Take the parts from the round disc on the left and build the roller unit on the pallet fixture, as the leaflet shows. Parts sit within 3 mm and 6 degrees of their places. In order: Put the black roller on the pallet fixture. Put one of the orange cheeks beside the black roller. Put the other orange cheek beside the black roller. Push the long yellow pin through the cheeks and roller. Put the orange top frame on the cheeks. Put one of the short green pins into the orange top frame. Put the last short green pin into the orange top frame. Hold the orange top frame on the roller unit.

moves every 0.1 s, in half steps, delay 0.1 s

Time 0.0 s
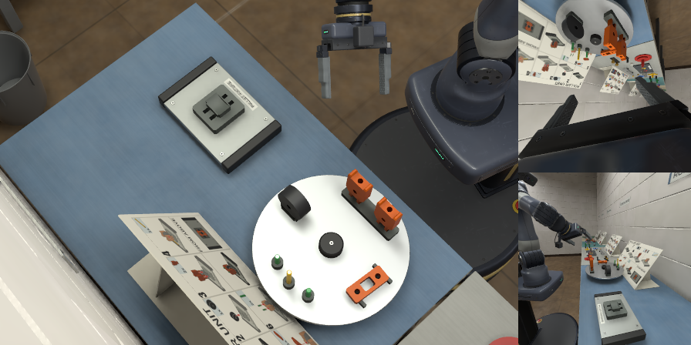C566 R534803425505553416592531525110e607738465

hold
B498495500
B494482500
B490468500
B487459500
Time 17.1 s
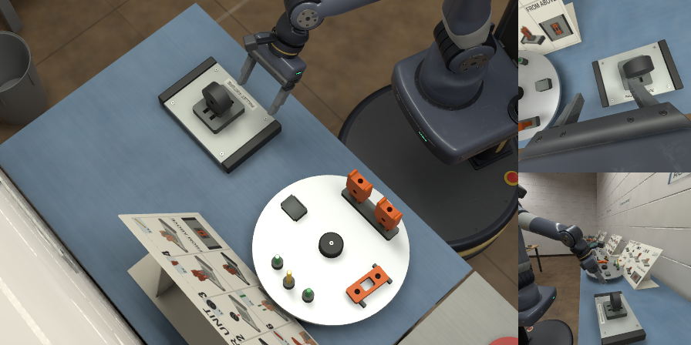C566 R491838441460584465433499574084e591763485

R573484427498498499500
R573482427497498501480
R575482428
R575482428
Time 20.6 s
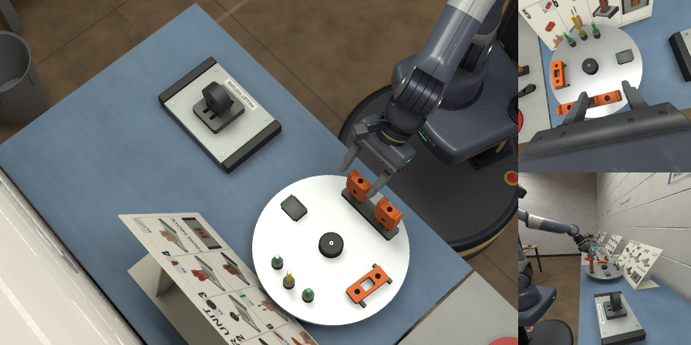C566 R535839397459584463433500574064e599762487

R499538502
R499528502
R501518503
R501506503499500502500
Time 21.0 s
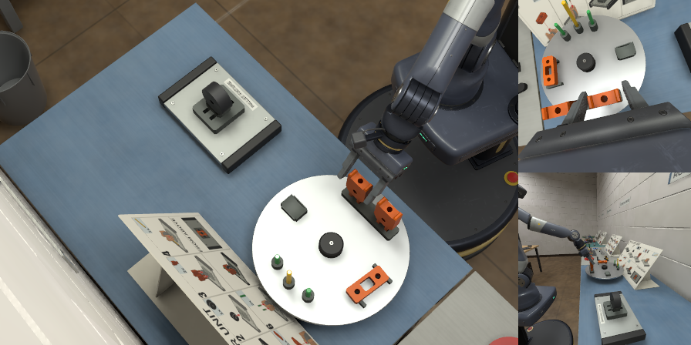C566 R535846397459584463433500574064e598762485

hold
hold
R499500502500500500460
R499500502500500500460
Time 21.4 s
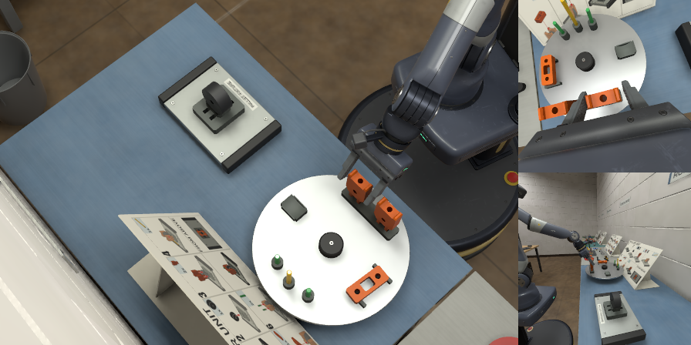C566 R535847397458583463433500574063e598762485

R499500502500500500460
R499498502500500500460
R499500502500500500490
R499500502500500500490
R499498502500500500490
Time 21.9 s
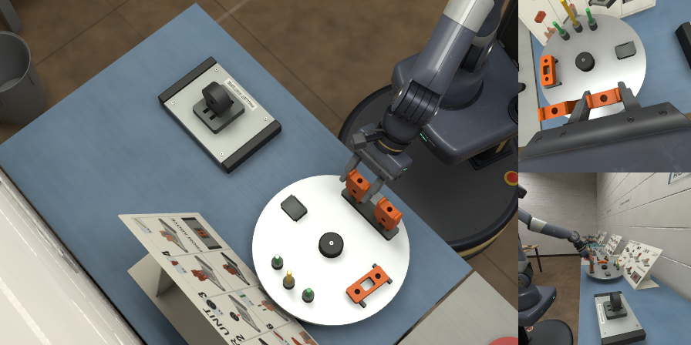C566 R535847397459583463433500574050e598762485

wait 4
R501492503
R501484503
R499474502
R500468500
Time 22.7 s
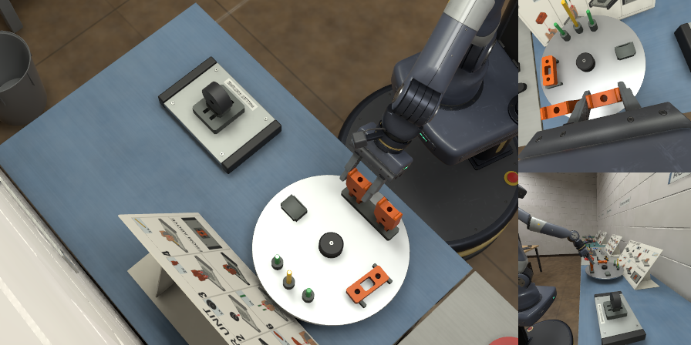C566 R535845397459583463433500574050e599762486

R500472500
R499480502
R499490502
hold
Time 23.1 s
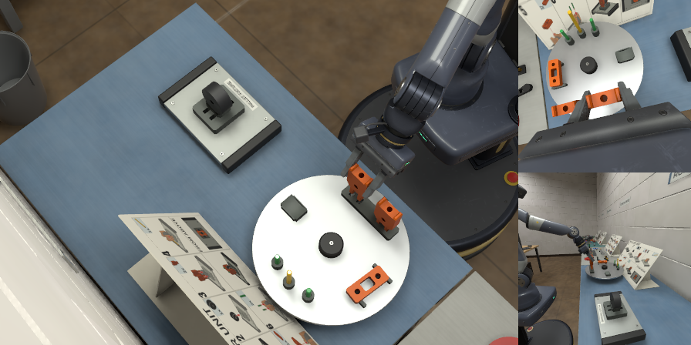C566 R535840397459583463433500574050e600762487

hold
R491498507
R481496512
R464494518
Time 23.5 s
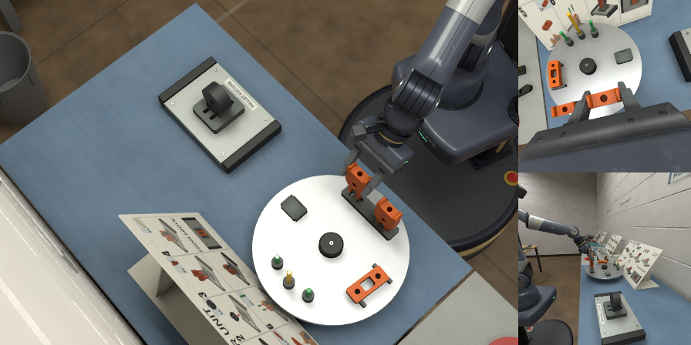C566 R533839398459583463433499574050e600762487

R447494527
R428492536
R416490544
R409490549
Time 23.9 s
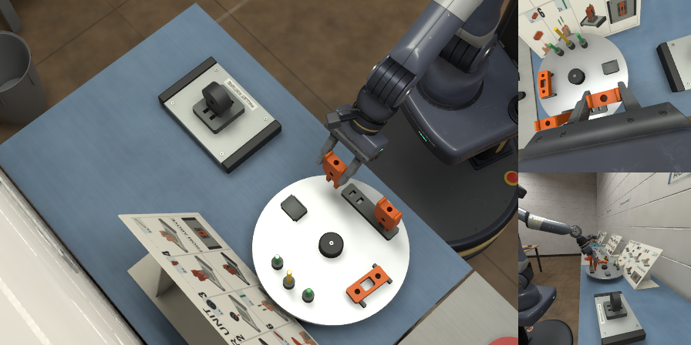C566 R518838406459583463433500574050e597762485

R404490548
R403490550
R405488551
R403488550
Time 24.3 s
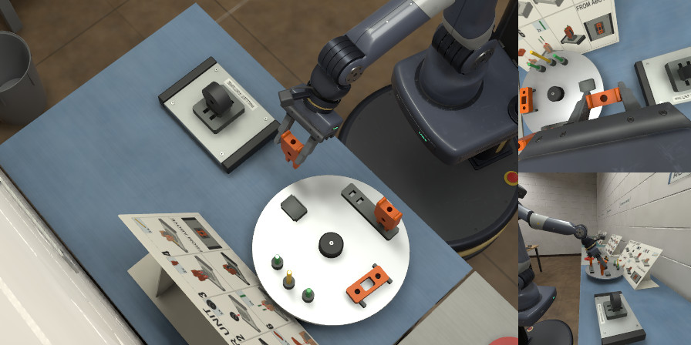C566 R500836415459583463433500574050e592763482

R404490548
R407490548
R415490545
R425492544
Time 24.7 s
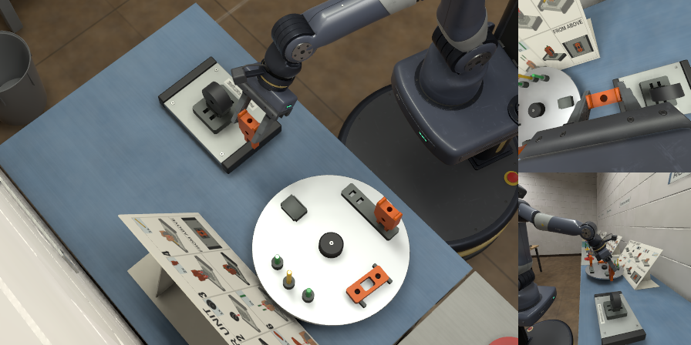C566 R479834425459584463433500574050e580765479

R435496543
R444502548
R453506553
R458510556
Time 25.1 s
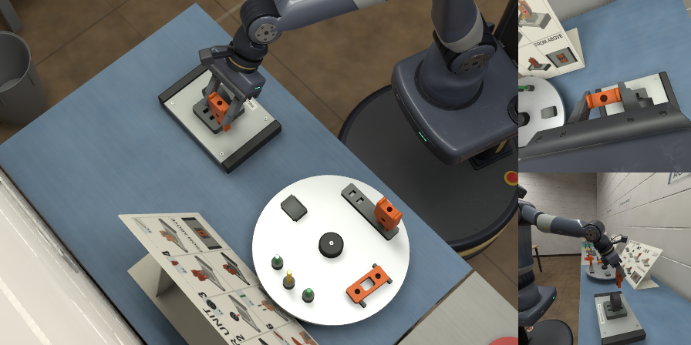C566 R464834437459584463433500574050e567769480

R461512554
R471518546
R481524533
R492532518
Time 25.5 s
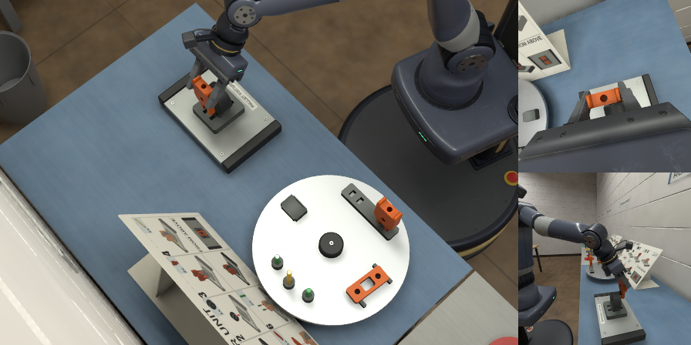C566 R457838446459583463433500574050e562771482

R499538509
R502528504
R502518504
R503508502
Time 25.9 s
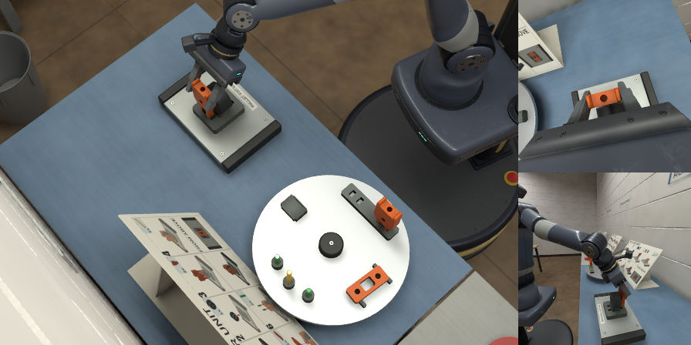C566 R456845447459583463433500574050e560772482

hold
hold
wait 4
R503498499
hold
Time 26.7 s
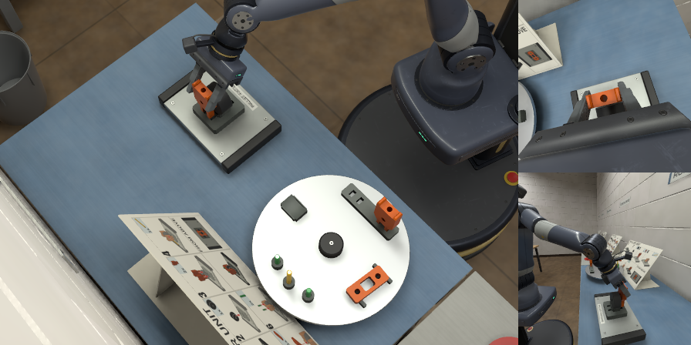C566 R457845447459583463433500574050e560772482

R502498501
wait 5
R503500502
R503502502
R502504504
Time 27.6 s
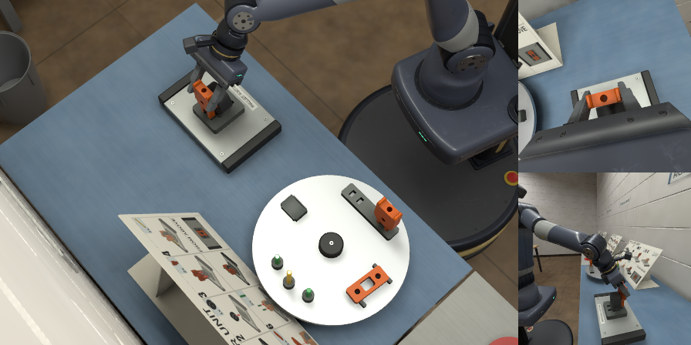C566 R457846447459583463433500574050e560772482

R504506505
R505506503
R503506502
R502508501
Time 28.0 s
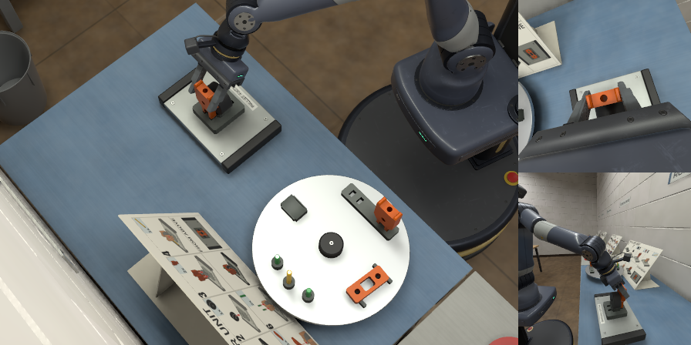C566 R457847448459583463433500574050e560772482

R502508501
R502506501
hold
R502500501
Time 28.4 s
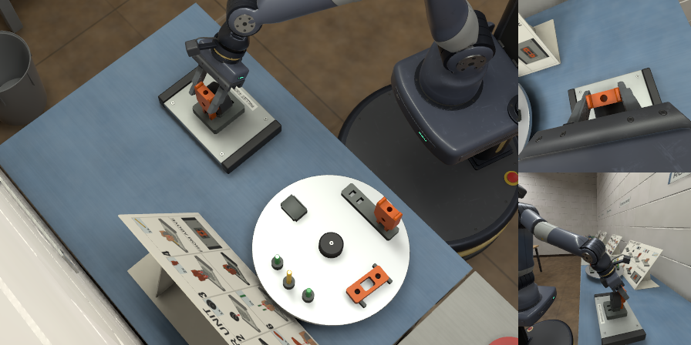C566 R457849448459583463433500574050e560772482

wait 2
R502502501
R502506501
R502512501
R502514501
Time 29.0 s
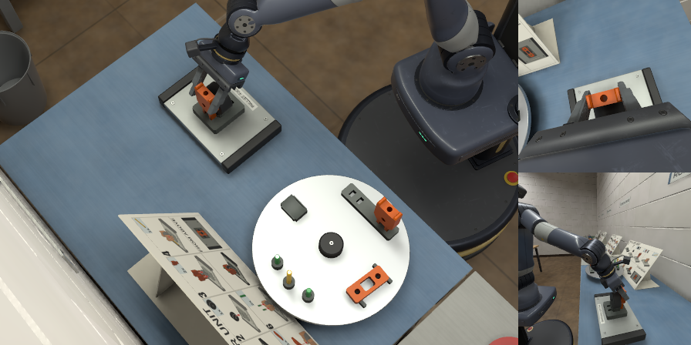C566 R457850448459583463433500574050e559772482

R502512501
R502508501
hold
R502500501
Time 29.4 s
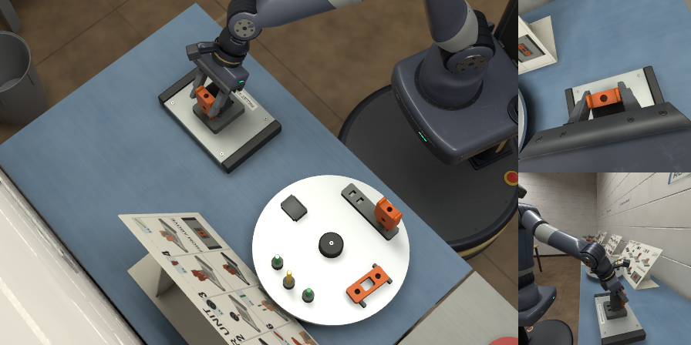C566 R457853448459583463433500574050e559772482

hold
hold
R502500501500500500514
hold
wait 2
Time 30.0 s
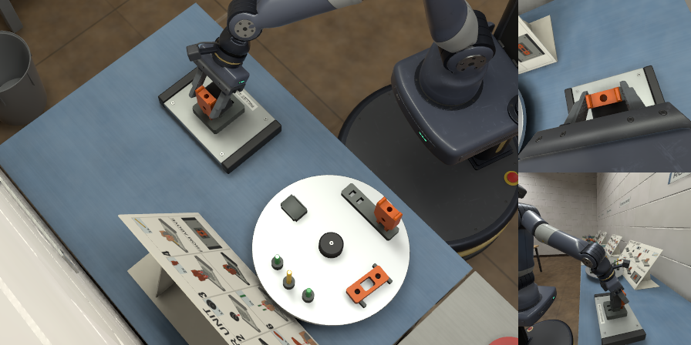C566 R458853448459583463433500574064e559772482

hold
hold
R502490501
R502480504
R504466505
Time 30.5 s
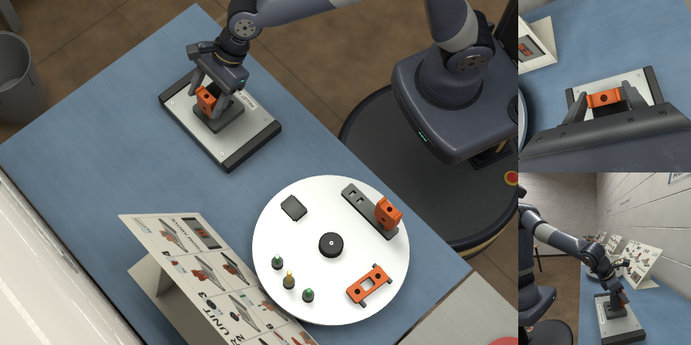C566 R458851448459583463433500574064e559772482

R506452506
R509442505
R507444504
R508456502
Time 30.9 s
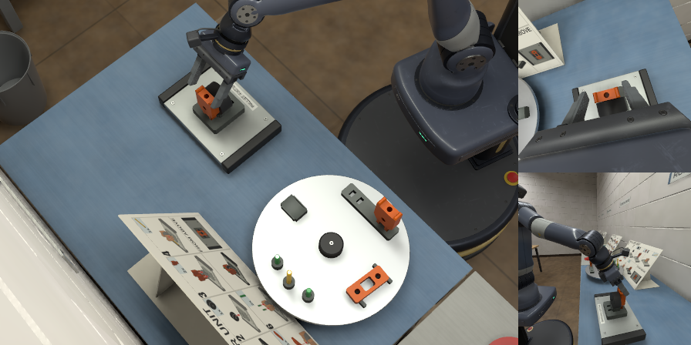C566 R459841449459583463433500574064e563770483

R513468498
R525480485
R540490472
R557494462
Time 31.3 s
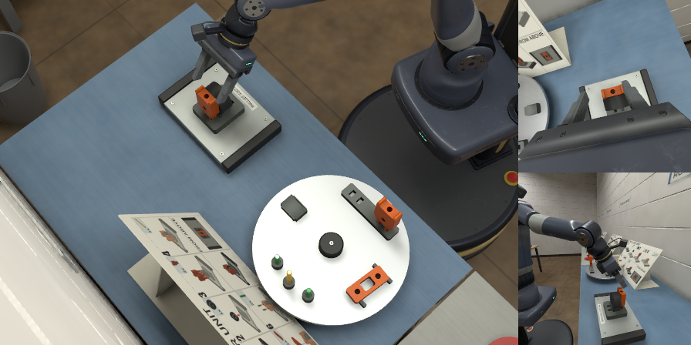C566 R464835446459583463433500574064e569768482

R571494451
R583492442
R588492438
R590494437501500498500
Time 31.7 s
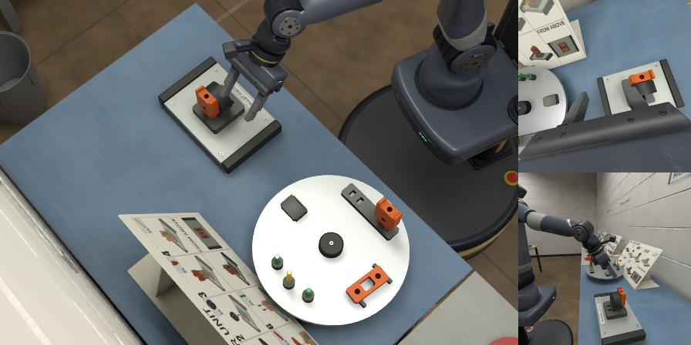C566 R479834435458583463433499574064e579765482

R590494437
R590492437
R590492437
R588492438
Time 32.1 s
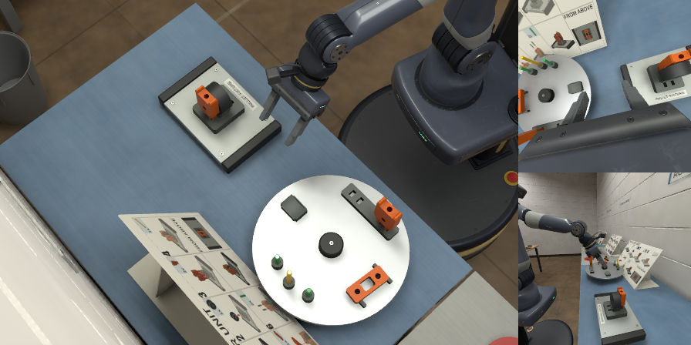C566 R499832421458584464433499575064e592763484

R588492438
R588494438
R590494437
R590494437
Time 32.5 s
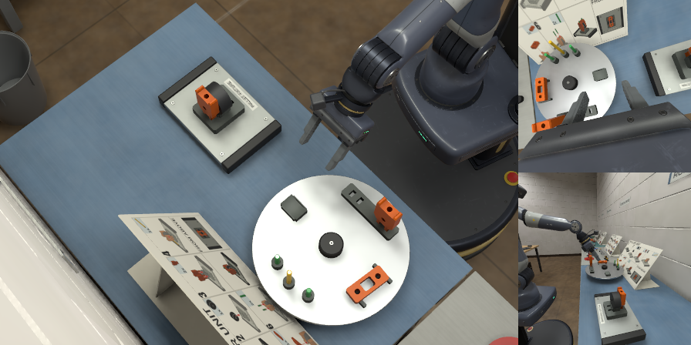C566 R521831406458583464433499575064e600762488

R588494438501500498500
R588494438
R584494440
R572496449
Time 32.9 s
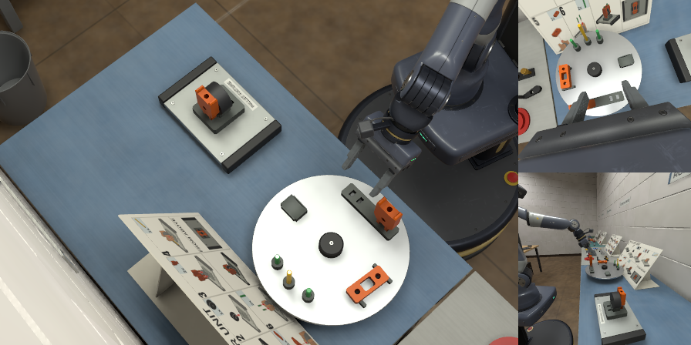C566 R540829392458584465434498575064e600762487

R559502458
R543514470
R527526481
R511524493
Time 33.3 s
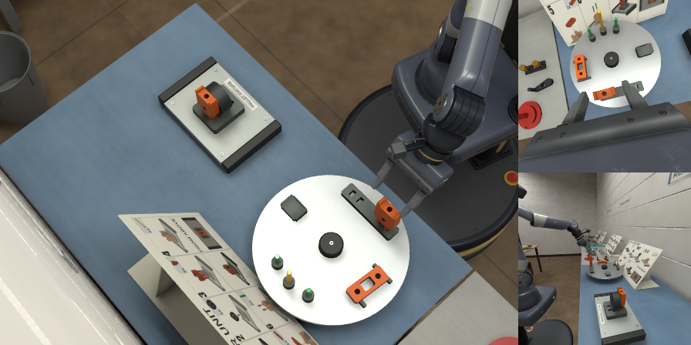C566 R550831385458584465434498575064e599762484

R503518499
R501510503
hold
hold
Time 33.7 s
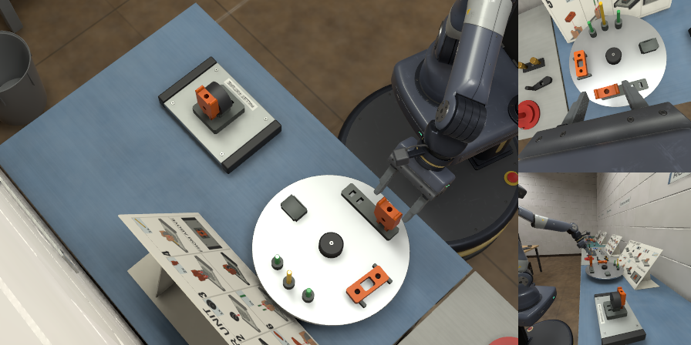C566 R551835384459584464434499575064e598763483

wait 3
R497500501
R496500502
hold
hold
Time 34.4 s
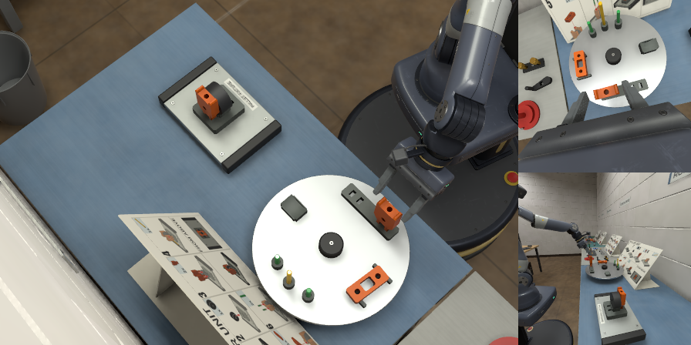C566 R550835384459584464434499575064e598763483

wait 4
R499504502
R499512502
R499524502501500498500
R499534502
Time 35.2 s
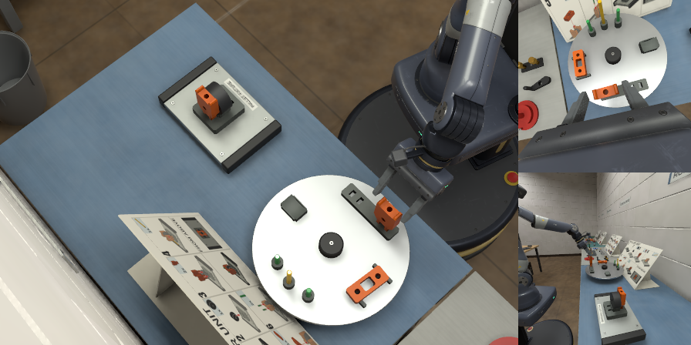C566 R550838384459584465433499575064e598763482

R499538502
R501536503
R501528503
R499516502
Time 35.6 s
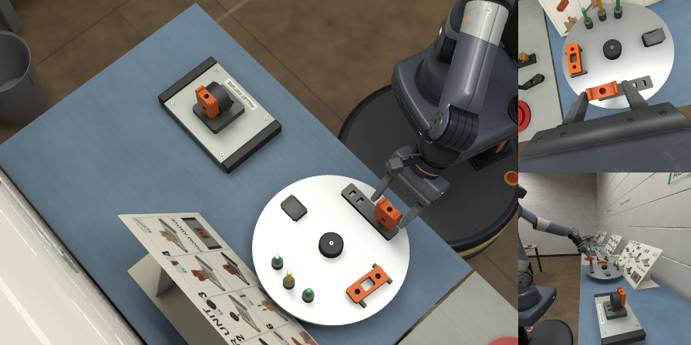C566 R550846384459584465433499575064e597763479

R499508502
hold
hold
R499498502498498499460
R499498502498498499460
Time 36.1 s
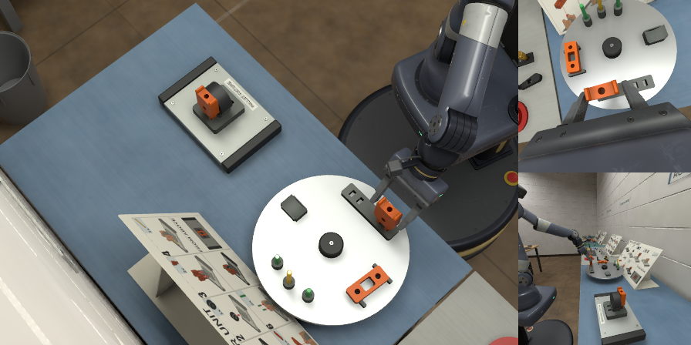C566 R550847384459584465433499574064e597763479

R501498503500500500460
R499500502500500500460
R499500502500500500490
R499500502500500500490
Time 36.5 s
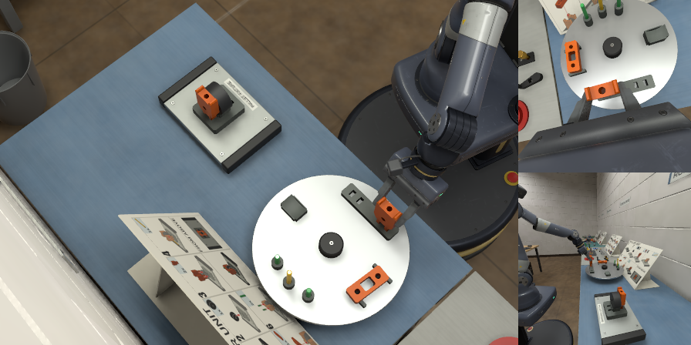C566 R550847384460584464433500574050e597763479

R499500502500500500490
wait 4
R499492502
R499484502
R499474502
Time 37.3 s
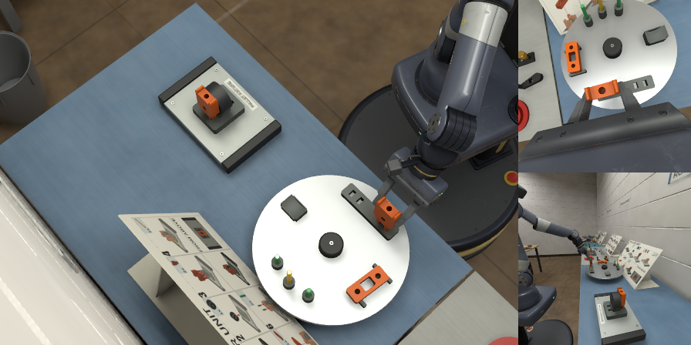C566 R550846384460584464433500574050e597763479

R501468503
R501470503
R500480500
R500490500
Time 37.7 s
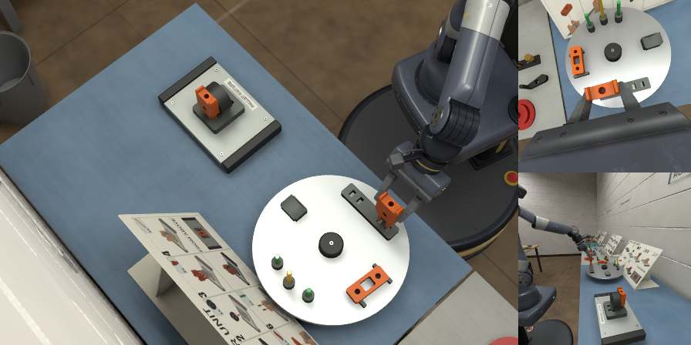C566 R550840385460584464433500574050e598763482

hold
R499498502
hold
R498498503
R493498508
R486498515
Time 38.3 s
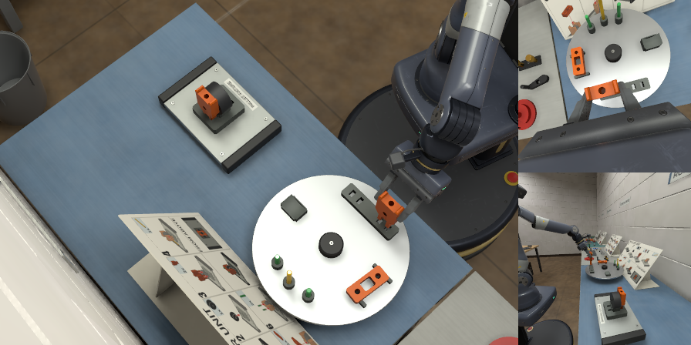C566 R550839385460584464433499574050e598763482

R471498529
R457498542
R443498557
R432496569
